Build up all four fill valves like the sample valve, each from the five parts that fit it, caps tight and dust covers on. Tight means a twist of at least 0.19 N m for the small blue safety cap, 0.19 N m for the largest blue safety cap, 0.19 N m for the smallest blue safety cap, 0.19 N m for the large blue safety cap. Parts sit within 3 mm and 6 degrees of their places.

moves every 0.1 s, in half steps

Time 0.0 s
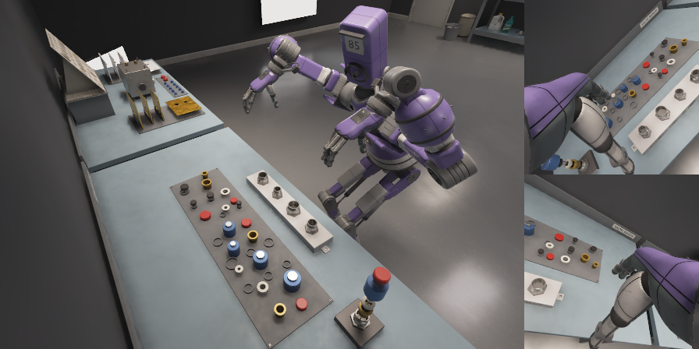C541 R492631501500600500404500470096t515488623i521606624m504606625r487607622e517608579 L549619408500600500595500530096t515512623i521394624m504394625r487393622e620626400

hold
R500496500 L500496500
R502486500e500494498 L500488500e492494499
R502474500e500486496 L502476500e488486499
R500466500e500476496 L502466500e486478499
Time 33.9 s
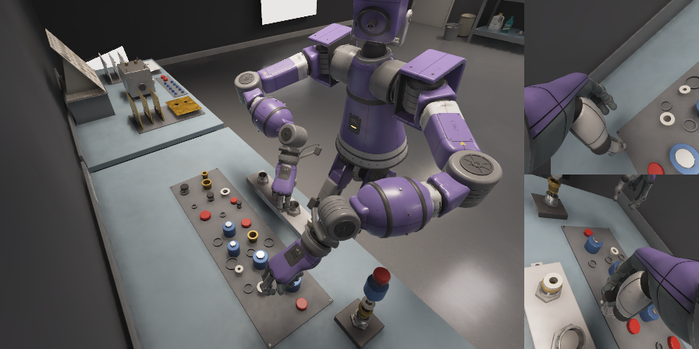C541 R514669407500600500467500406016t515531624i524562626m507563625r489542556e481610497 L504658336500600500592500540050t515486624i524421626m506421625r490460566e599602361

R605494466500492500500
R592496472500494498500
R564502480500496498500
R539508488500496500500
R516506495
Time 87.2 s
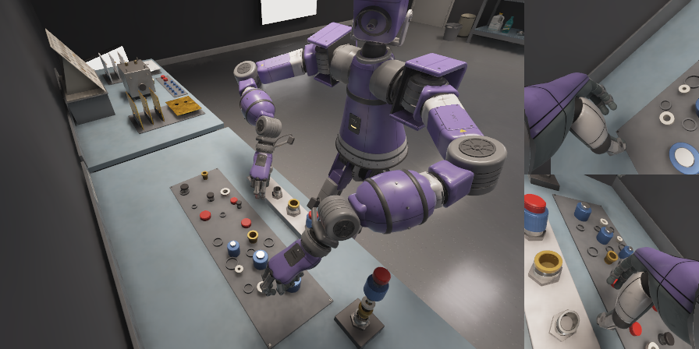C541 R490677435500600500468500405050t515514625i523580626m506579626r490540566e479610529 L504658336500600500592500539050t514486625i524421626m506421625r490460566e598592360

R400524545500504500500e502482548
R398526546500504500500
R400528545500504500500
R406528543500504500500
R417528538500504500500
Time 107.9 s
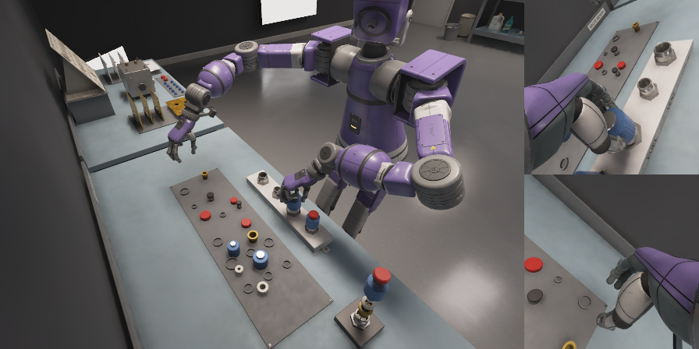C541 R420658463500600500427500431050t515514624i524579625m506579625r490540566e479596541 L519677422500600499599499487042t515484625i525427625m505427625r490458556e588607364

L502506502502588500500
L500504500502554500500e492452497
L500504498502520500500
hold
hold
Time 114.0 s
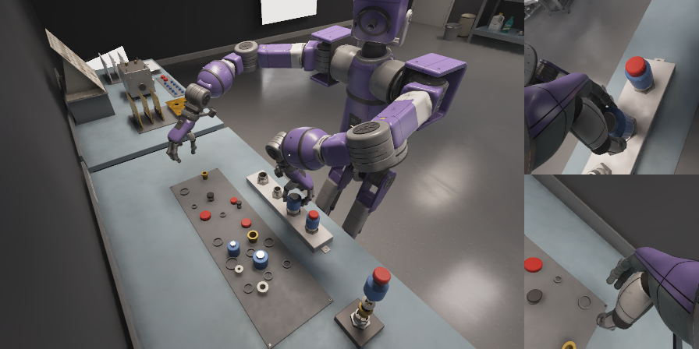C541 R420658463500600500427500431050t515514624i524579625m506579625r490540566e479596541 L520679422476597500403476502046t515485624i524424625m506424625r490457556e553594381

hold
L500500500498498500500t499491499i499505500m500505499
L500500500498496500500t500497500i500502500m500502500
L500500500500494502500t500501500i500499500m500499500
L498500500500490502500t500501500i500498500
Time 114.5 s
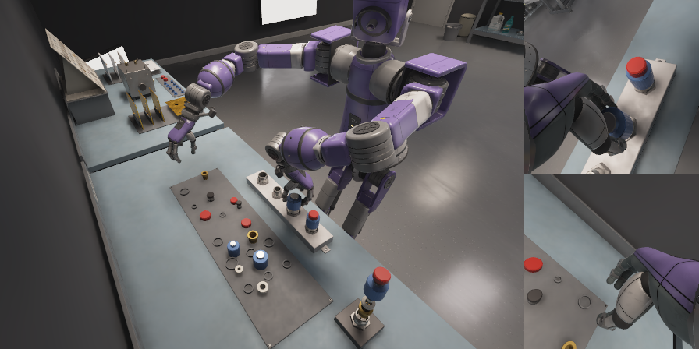C541 R420658463500600500427500431050t515514624i524579625m506579625r490540566e479596541 L520679422476597500403476500048t515486624i524424625m506423626r490457556e553594381

L498500502500468500500t500502500i500498500m500498500
L498500504500440500500t500502500i500497500m500498500
L498500504500414502500t500505500i500494500m500494500r500501502e524506480
L498500504500398502500t500503500i500494500m500494500r500501505
L498500502500390500500i500497500m500497500r500501505e537502470
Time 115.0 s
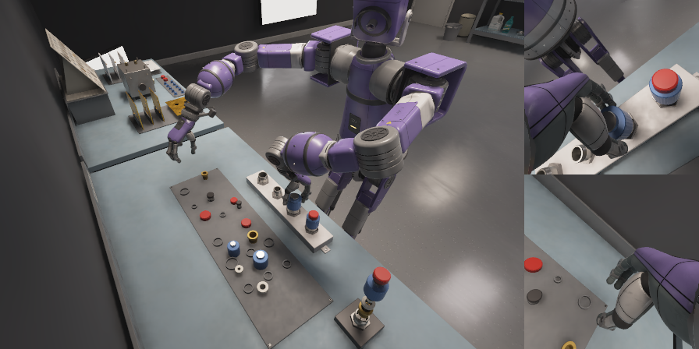C541 R420658463500600500427500431050t515514624i524579625m506579625r490540566e479596541 L519678422480597485421475444059t515490624i524417625m506416626r490458558e558596377

L498500502502390500500r500501506
L496500502502390502500r500501505e541494470
L496500500500390502500r500501504
L496500498500388500500
L496498500500390500500r500500501e533478483
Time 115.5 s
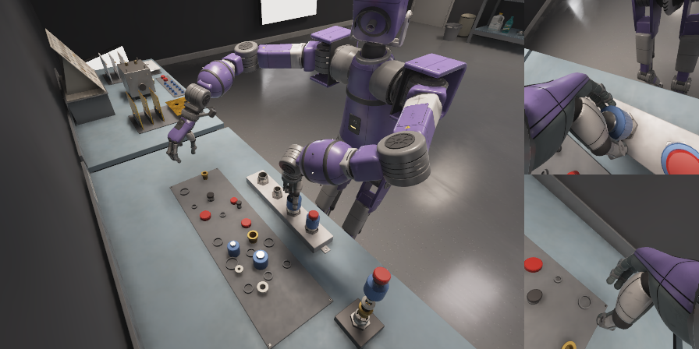C541 R420658463500600500427500431050t515514624i524579625m506579625r490540566e479596541 L519679422502597475508475404060t515491624i524416625m506416626r490460565e569595370

L496500500500398502500r500500501
L496500498502400502500e527496487
L498502498502402500500
L498498496500404500500
L498498496500402502500
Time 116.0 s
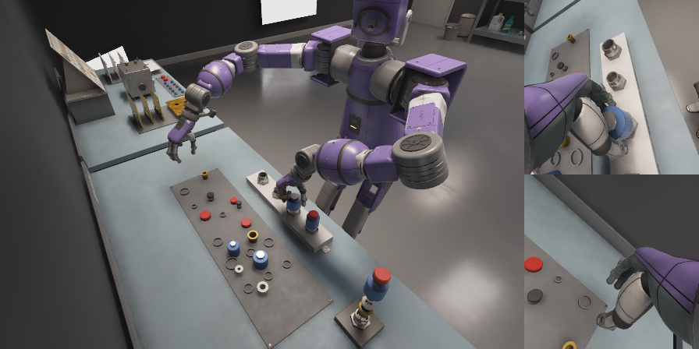C541 R420658463500600500427500431050t515514624i524579625m506579625r490540566e479596541 L519678422521597487582475448060t515491624i524416625m506416626r490460566e575594367

L500500496500394502500
L500500496500390500500
L500500496500388500500e483538514
L500502496498386500500
L502502496498386500500e464536525
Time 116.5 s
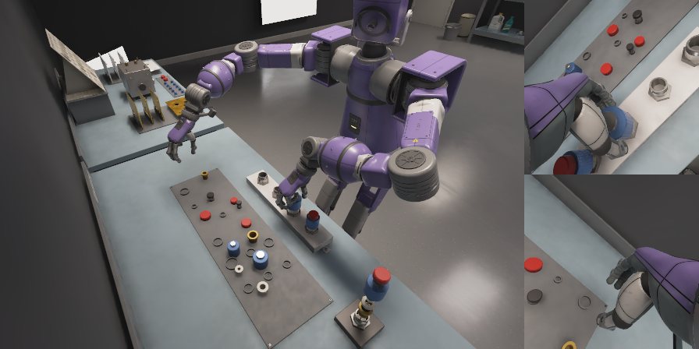C541 R420658463500600500427500431050t515514624i524579625m506579625r490540566e479596541 L519678422522597511588476542060t515491624i524416625m506416626r490460566e574605368

L504502498500388500500
L504500498500390500500
L506502497498398498500e465536531
L506502499498412498500
L504500502500438498500
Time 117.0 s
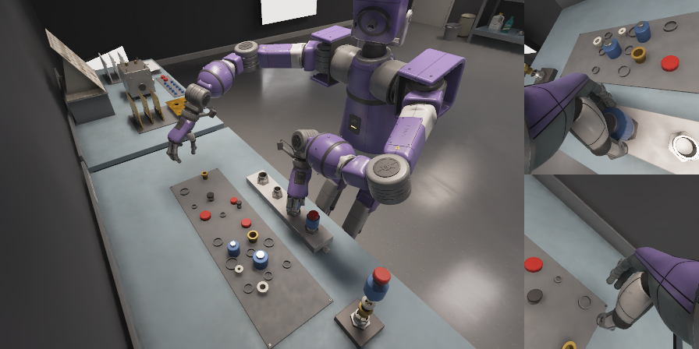C541 R420659463500600500427500431050t515514624i524579625m506579625r490540566e479596541 L519678422503597524515476596060t515491624i524416625m506416626r490460566e566615376

L502500502500470498500
hold
hold
hold
Lt500495500i500505500m500505500
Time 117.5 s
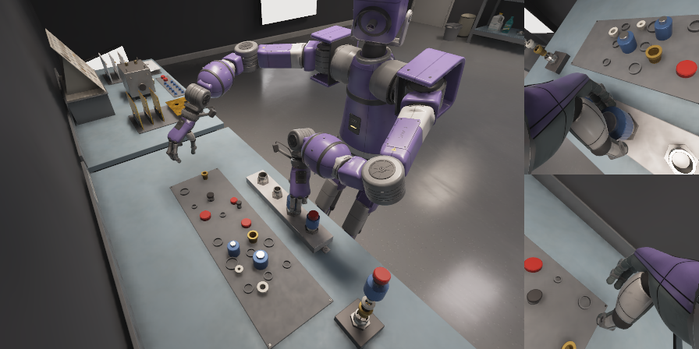C541 R420658463500600500427500431050t515514624i524579625m506579625r490540566e479596541 L519678422500597524502476597059t515491624i524416625m506416626r490460566e565617377

L500500500500502500500t500489500i500511500m500511500
L500500500500504500500t500488500i500512500m500513500
L500500500500504500500t500498500i500512500m500513499
L500500500500504500500t500497500i499501500m500501499
L500500502500508500500t500491499i499501499m500502498r500500498
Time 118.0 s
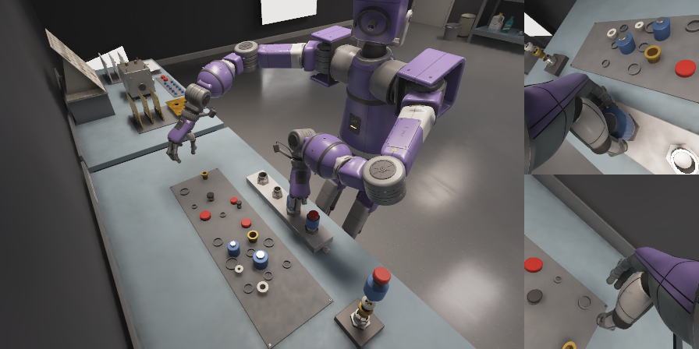C541 R420658463500600500427500431050t515514624i524579625m506579625r490540566e479596541 L519679421501597524504476597047t515488625i524425626m506425626r490460566e566616377

L498500504500522500500t500485498i499502499m500503498r500500497
L498500502500538500500t500487498i499504499r500500497
L498500500502554500500t500487498i499508499m500507498r500500497e512474483
L496500500502570500500t500488498m500508498r500500497
L496500500500592500500r500500497
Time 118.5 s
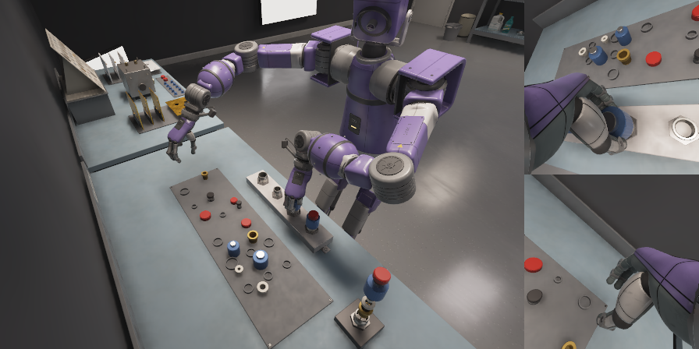C541 R420658463500600500427500431050t515514624i524579625m506579625r490540566e479596541 L519679422512597520550476583046t515485624i524424626m506424625r490460561e568612374

L496500502500610500500e533460471
L498500504500616500500i500506499m500506499r500499497
L498500504502616498500e534458475
L501500506502618498500
L501500506502618500500t499488498r500499498e515456487
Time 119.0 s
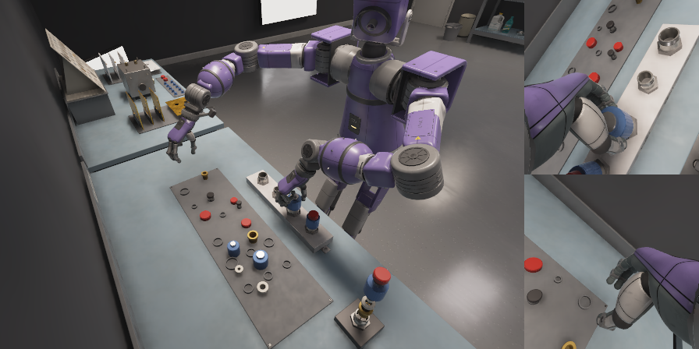C541 R420658463500600500427500431050t515514624i524579625m506579625r490540566e479596541 L519679422524597498597476495046t516485624i524423625m506423626r490459558e576601367

L502500504502610500500
L502500504502602498500e484450503
L502500504500598498500
L504500502500594498500
L504500502500594498500
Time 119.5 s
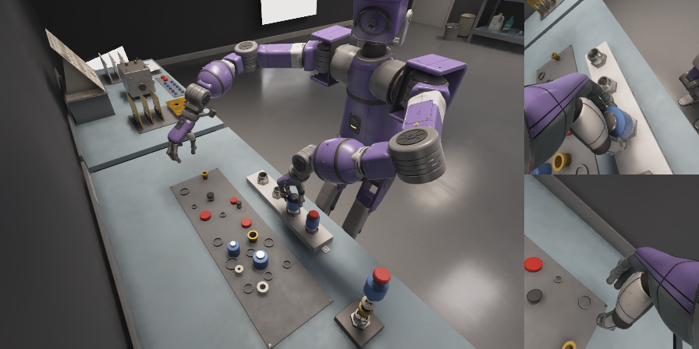C541 R420659463500600500427500431050t515514624i524579625m506579625r490540566e479596541 L519679422513597479554475419046t515485624i524423625m506423626r490458556e573591368

L504500502500598498500
L504500500500600498500
L506500499500610498500
L506500499500614500500
L504500498498616500500e456508528
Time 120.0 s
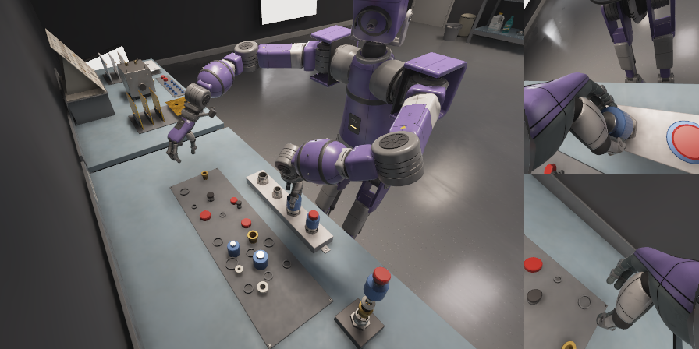C541 R420658463500600500427500431050t515514624i524579625m506579625r490540566e479596541 L519679423490597478461476411046t515485624i524424625m506423626r490458556e566596372

L504500498498616500500
L504500496498616500500e455496532
L502500496498616500500
L502500496498606500500e464488527
L502500496498586500500
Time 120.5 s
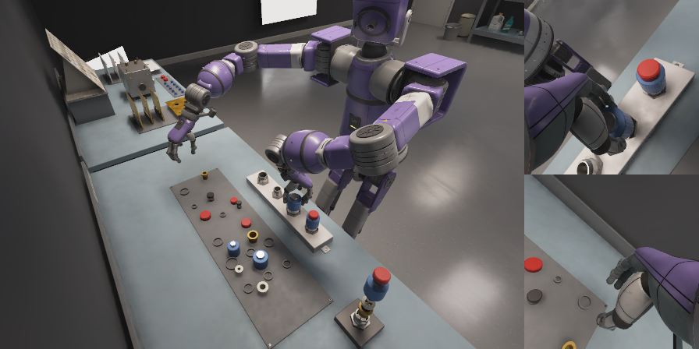C541 R420658463500600500427500431050t515514624i524579625m506579625r490540566e479596541 L520679422476597497404476486046t515485624i524424625m506423626r490458556e555595379

L500500498498554500500
hold
hold
Lt500489499r500499500
L500500500500496500500t500496500i500502500m500502500
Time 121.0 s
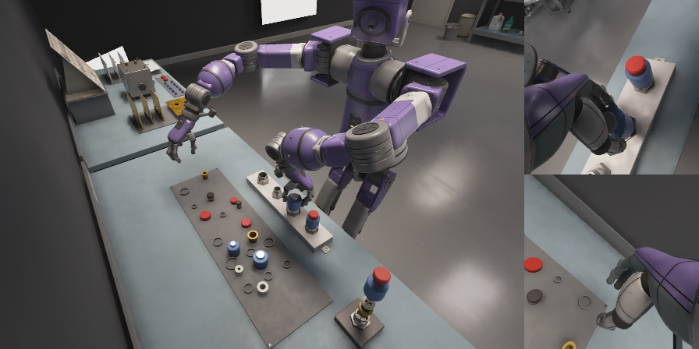C541 R420658463500600500427500431050t515514624i524579625m506579625r490540566e479596541 L520679422476597500403476501047t515485624i524424625m506424626r490457556e553594381

L500500500500494500500t500501500i500499500m500499500r500501500
L500500500500490502500t500501500r500501500
L500500502500468502500t500501500i500498500m500498500
L498500504500440500500t500502500i500498500m500498500e515504489
L498500504500414500500t500504500i500495500m500495500
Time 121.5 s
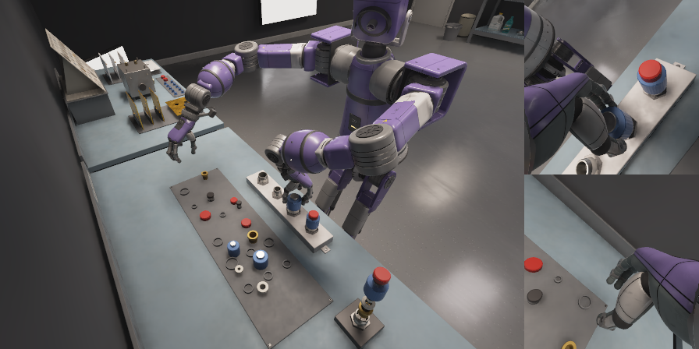C541 R420658463500600500427500431050t515514624i524579625m506579625r490540566e479596541 L519679422477597492408476470052t514488624i525421625m506420626r490458556e555595380

L498500504500398502500i500495500m500495500r500501505e532504475
L498502502500390500500i499496500r500502506
L496500502502390500500r500502506e541498470
L496500502502388502500t501500500r500500505
L496498500500388502500
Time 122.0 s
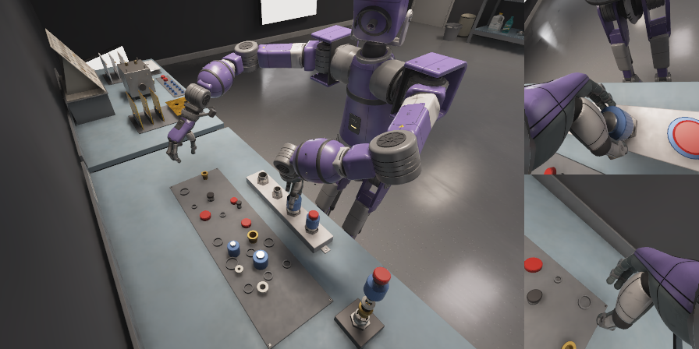C541 R420658463500600500427500431050t515514624i524579625m506579625r490540566e479596541 L519679423495597476479475405060t515491624i523416625m506416626r490460564e564596373

L496500498500388500500r500500502e538482474
L496500498500392500500r500500501
L496500500500398502500r500500501
L498498500502402502500e529498485
L498500498502404500500
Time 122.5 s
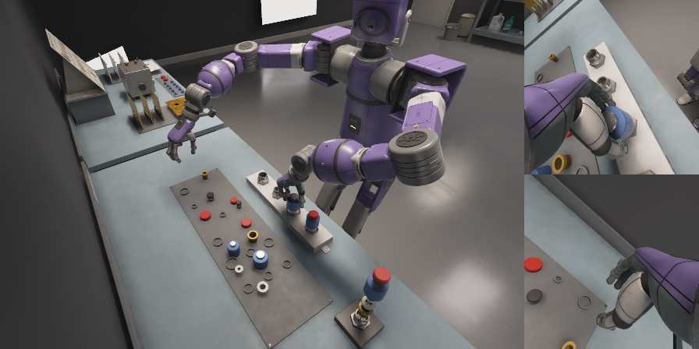C541 R420658463500600500427500431050t515514624i524579625m506579625r490540566e479596541 L519679422515597480559475423060t515491624i523416625m506416626r490460566e573592368

L498500496500404500500
L498498496500398502500
L500500496500394502500
L500500496500390500500e497542506
L499500494500390500500
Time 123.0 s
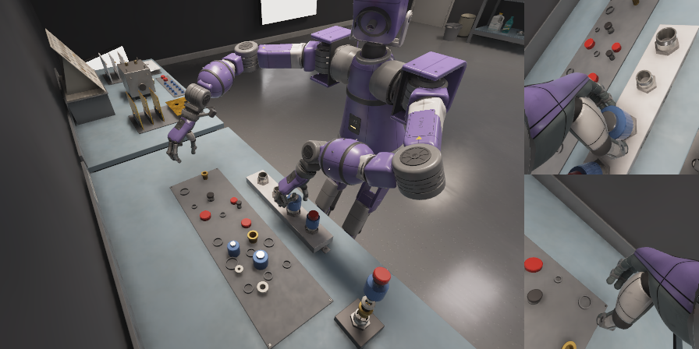C541 R420658463500600500427500431050t515514624i524579625m506579625r490540566e479596541 L519679422524597504596475513060t515491624i523416625m506416626r490460566e576601367

L500502496498390500500e474536520
L502502496498386500500
L504500498498390500500e463536530
L506502497500388498500
L504502498500396498500
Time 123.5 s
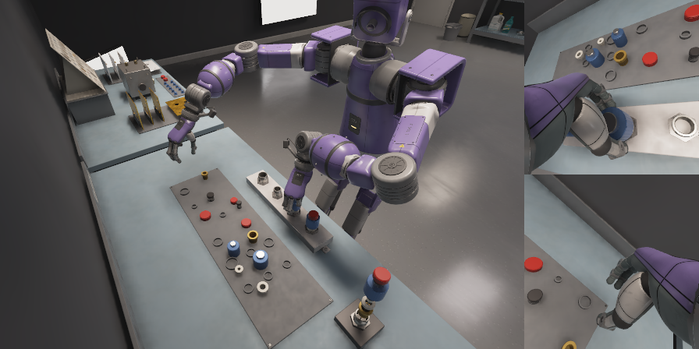C541 R420659463500600500427500431050t515514624i524579625m506579625r490540566e479596541 L519679422509597523538476589060t515491624i523416625m506416626r490460566e569611373

L504502500500410498500e472532529
L504502502498436498500
L502500502498470498500
hold
L500500500500500500500
hold
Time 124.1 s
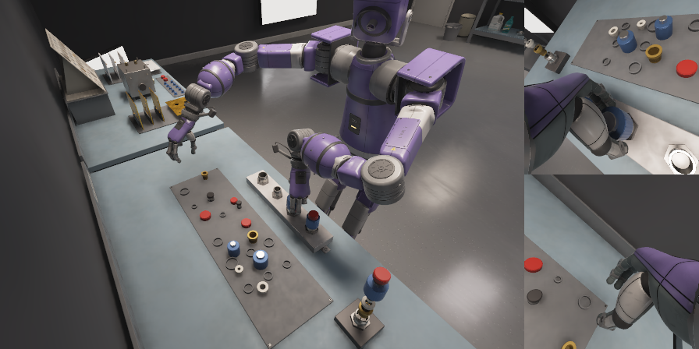C541 R420658463500600500427500431050t515514624i524579625m506579625r490540566e479596541 L519679422501597524502476597060t515491624i523416625m506416626r490460566e565616377

Lt500494500i500505500m500505499
L500500500500502500500t500489500i500511500m500511499
Lt500488500i500512500m500512500
L500500500500504500500t500501500i500512500m500512500
L500500500t500497499i500501499m500500499
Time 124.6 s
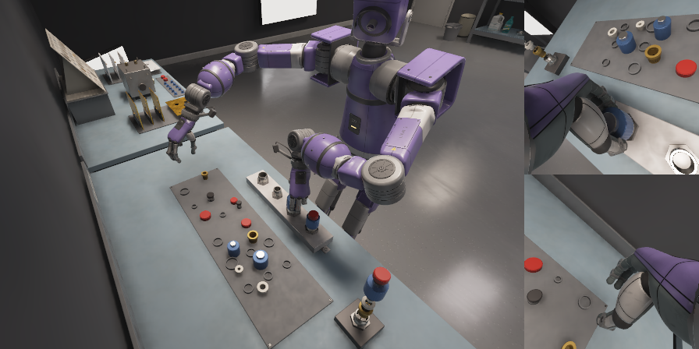C541 R420658463500600500427500431050t515514624i524579625m506579625r490540566e479596541 L519679421501597523504477597047t516488625i524425626m506425626r490460566e565616377

L500500502500504500500t500490499i499501499m500500499r500500498
L500500504500512500500t500484498i499502499m500501498r500500497
L498500500500528500500t500487499m500503499r500500497
L498500498502544500500i500507499m500506498r500500497
L498500500502560500500r500500497e514474481
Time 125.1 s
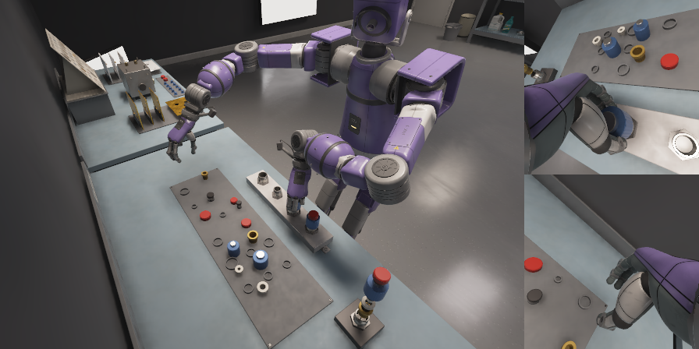C541 R420658463500600500427500431050t515514624i524579625m506579625r490540566e479596541 L519679422507597523527476593046t516484624i524423625m506423625r490460562e566615376

L496500500500580500500t499488498m500506499r500500497
L496500502500602500500r500500497
L496500502500612500500e535460471
L498500504502618500500r500499497
L498500504502616500500e532456477
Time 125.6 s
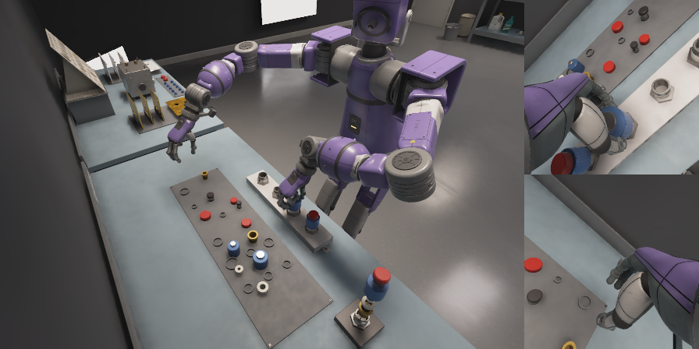C541 R420658463500600500427500431050t515514624i524579625m506579625r490540566e479596541 L519679422523597506593476529046t515484624i524423625m506423625r490459557e574605369

L500500504502614500500
L500500504502612500500r500499499
L502500504502608498500e494456497
L502500504500602498500e476446506
L502500504500594500500
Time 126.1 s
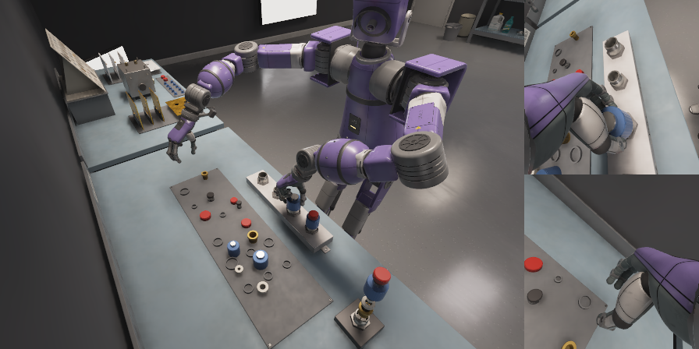C541 R420658463500600500427500431050t515514624i524579625m506579625r490540566e479596541 L519679422518597483574475438046t515484624i524423625m506423625r490458556e574593367

L502500502502592500500
L502500502502592498500
L504500502500598498500e485536507
L504500502500604498500
L506500499500608498500
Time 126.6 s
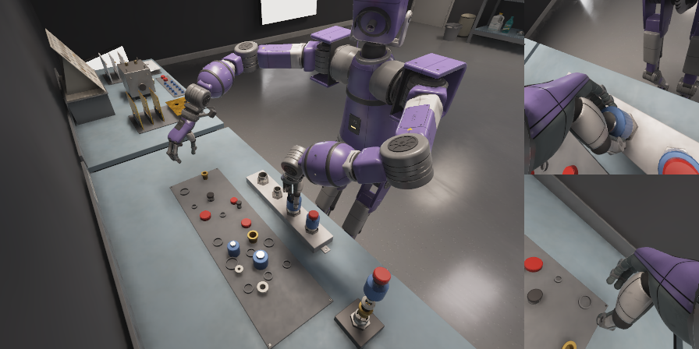C541 R420659463500600500427500431050t515514624i524579625m506579625r490540566e479596541 L519679423501597476506476403046t515484624i524423625m506423625r490458556e569596369

L504500500498614498500
L504500498498616500500e455506532
L504500498500616500500
L504500496498616498500e455494532
L504500496498614500500
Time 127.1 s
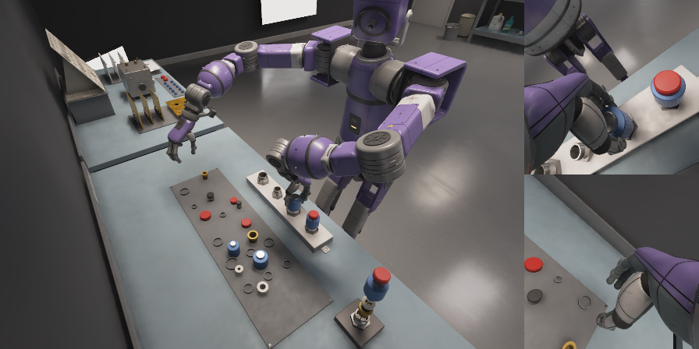C541 R420659463500600500427500431050t515514624i524579625m506579625r490540566e479596541 L519679422478597490413476458046t515484624i524423625m506423625r490458556e558598377

L502500496498600500500e468488525
L500500498498576500500
L500500498500542500500
L500500500500514500500
hold
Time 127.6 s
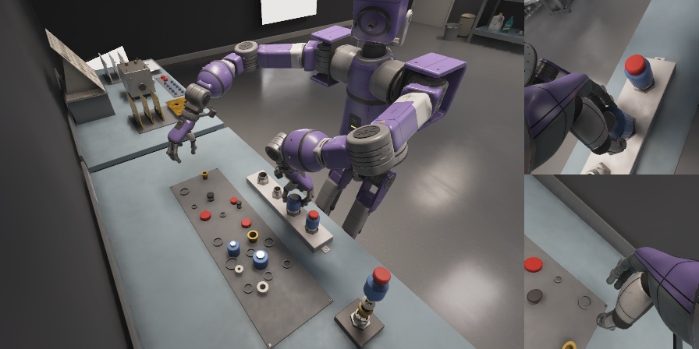C541 R420658463500600500427500431050t515514624i524579625m506579625r490540566e479596541 L519679422476597500403476501046t515485624i524423625m506423625r490458556e554596381

hold
L500500500500498500500t501492499i499505499m500504499r500499500
L500500500500496500500t500498500i500501500m500501500r500499500
L500500500500496502500t500501500i500499500m500499500r500501500
L500500500500490502500t500501500i500498500m500499500r500501500
